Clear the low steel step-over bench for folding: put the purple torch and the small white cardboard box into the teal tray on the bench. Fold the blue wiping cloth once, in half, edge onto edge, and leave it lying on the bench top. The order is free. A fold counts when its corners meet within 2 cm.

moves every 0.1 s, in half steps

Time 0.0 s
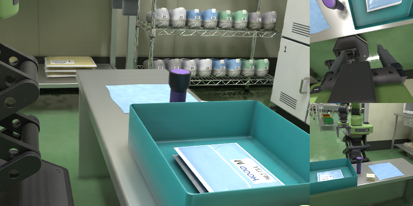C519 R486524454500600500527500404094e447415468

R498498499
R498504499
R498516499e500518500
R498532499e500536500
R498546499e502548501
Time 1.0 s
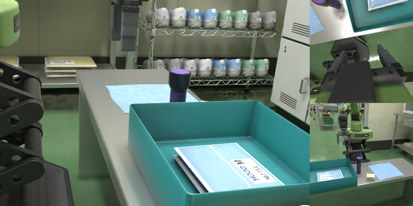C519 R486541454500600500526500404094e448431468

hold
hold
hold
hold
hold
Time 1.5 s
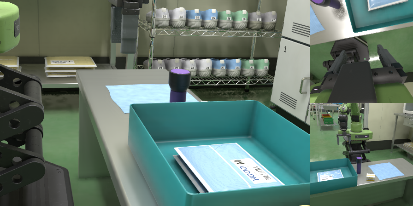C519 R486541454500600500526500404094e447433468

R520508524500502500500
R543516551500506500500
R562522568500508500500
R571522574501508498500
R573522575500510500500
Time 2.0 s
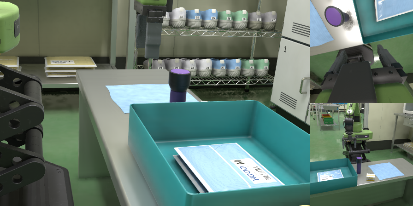C519 R500547469500600500521500402094e455440473

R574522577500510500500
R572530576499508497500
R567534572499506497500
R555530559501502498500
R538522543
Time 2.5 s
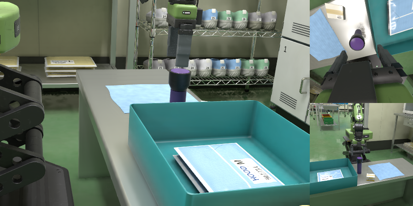C519 R517555487500600500515500401094e466455484

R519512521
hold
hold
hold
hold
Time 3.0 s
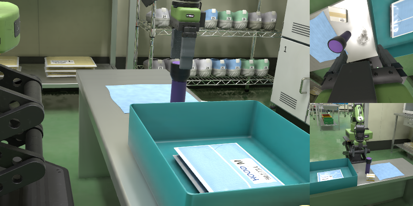C519 R519556489500600500515500401094e467458485

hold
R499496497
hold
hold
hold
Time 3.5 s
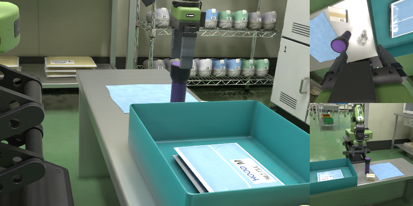C519 R519556489500600500515500401094e467458485

hold
R498496504
R501498522500498500500
R503498545500494500500
R505498565500492500500
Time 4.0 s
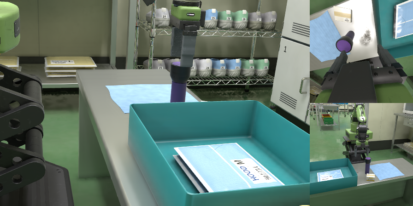C519 R519556495500600500518500402094e467458488

R508498573500492500500
R506498561500494500500
R503498543500496500500
R501496522
hold
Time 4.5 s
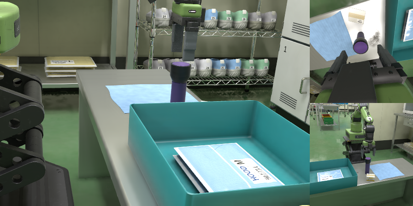C519 R521556507500600500522500402094e468462496

hold
hold
R498520499501500498484
R499542502
R501554503
R502552505
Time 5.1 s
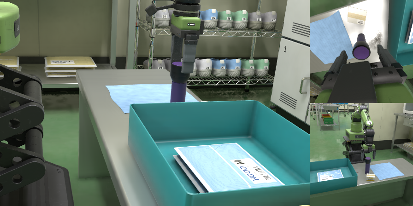C519 R521565508500600500522500402087e470467497

R502546505
R500536504
R499518502
R498504499
R498498499
hold
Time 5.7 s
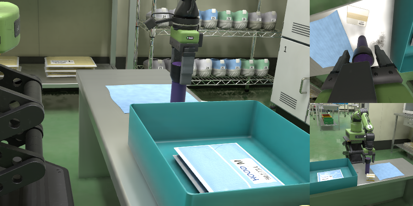C519 R521572509501600500522500402078e471473498

R498498499500498500467
hold
R498496499500500500500
hold
hold
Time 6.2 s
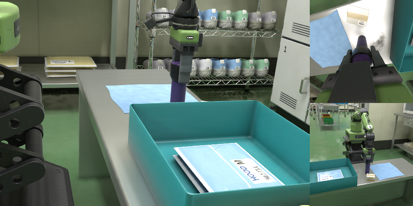C519 R521571509500600500522500403055e471473498

hold
R499494497
R498474499
R498448499
R499422497
R500408496
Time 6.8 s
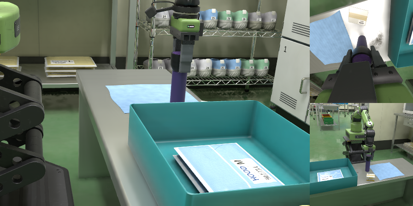C519 R521562509501600500522500403055e469466497

R499406493
R496414489
R495430487
R497448488
R497472492
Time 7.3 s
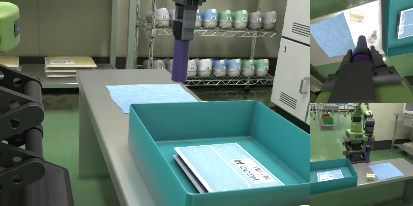C519 R521542506500600500522500403055e464453495

hold
hold
hold
R492496468
R484496436
R475496411
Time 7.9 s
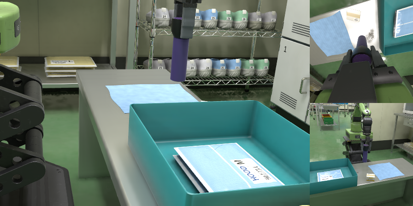C519 R519542500501600500522500403055e463451491

R473496401
R472496397
R472496397
R471494394
R473496395
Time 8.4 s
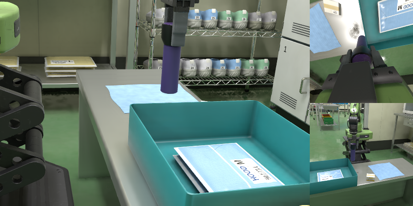C519 R512541472501600500522500403055e459445477

R472500397
R474514402
R480548430
R485582463
R493596486
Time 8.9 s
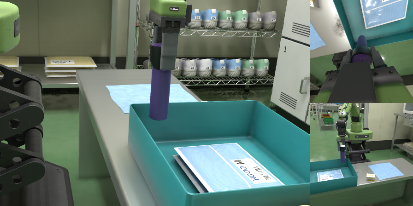C519 R507552452500600501522501403055e461450466

R497590497
R497568501
R497544501
R499528502
R500522500500500500525
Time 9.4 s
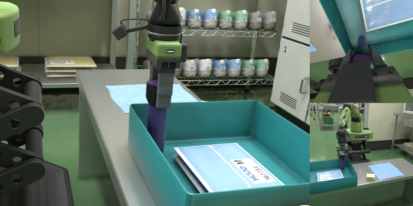C519 R506569451500600500522500403055e466461465

R500512500
hold
hold
hold
hold
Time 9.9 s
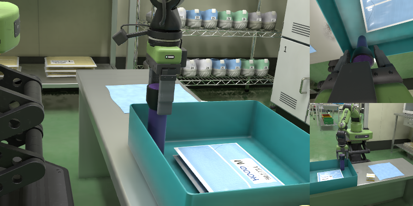C519 R506571451500600501522501403080e467463464

hold
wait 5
R499496502
hold
hold
hold
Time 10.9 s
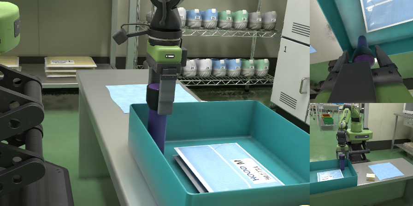C519 R506571451500600500522500403080e467463465

R498466499
R499432502
R503412512499502497500
R513416530500504496510
R530458556501510492500
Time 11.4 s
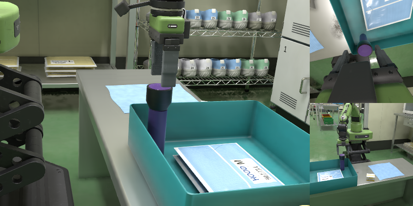C519 R508555454502600500521500402080e462451468

R544504580501516487500e510506528
R551530589501518483500
R550532591501518483500
R549532593501518483500
R549532593501518483500
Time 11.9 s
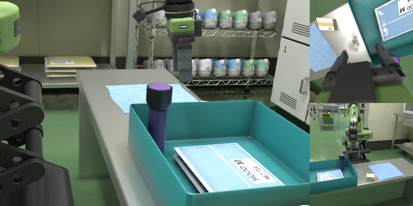C519 R521561477516599499505499400090e466457478

R548532592500518480500
R547534590500520480500
R544542586501516483500
R542552581501510487500
R540560578499508491500
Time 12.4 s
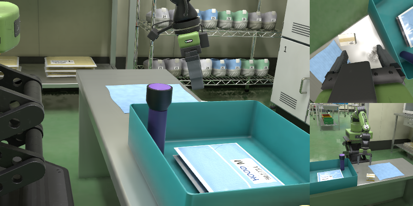C519 R533573501529596496490499401090e471471494

R538562573499508491500
R530550561501506492500
R523534543501504494500
R512516523
R504504506
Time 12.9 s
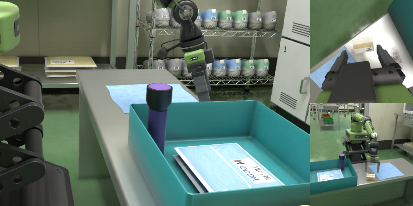C519 R540585516534594495485500401090e472490505

hold
hold
hold
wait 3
R509520489
R519542482
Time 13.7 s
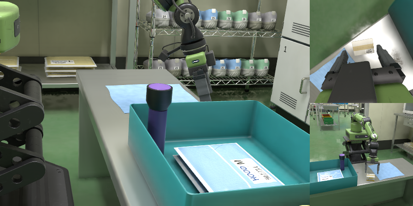C519 R542588514534594495485500401090e472492505

R520552484
R518542494
R508524497
hold
R501498498
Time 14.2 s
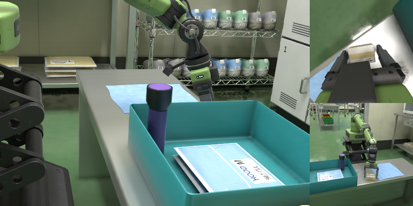C519 R545595513534594495485500401090e470509504

hold
hold
R498496499501500498497
R498496499500500500496
R498496499500500500508
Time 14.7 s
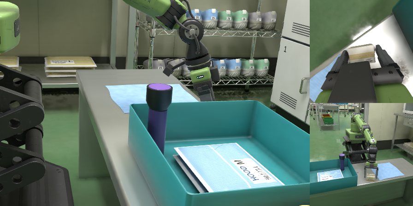C519 R545596513534594495485500401086e470509504

R498498499500500500497
hold
hold
R498496499
R498496499500500500497
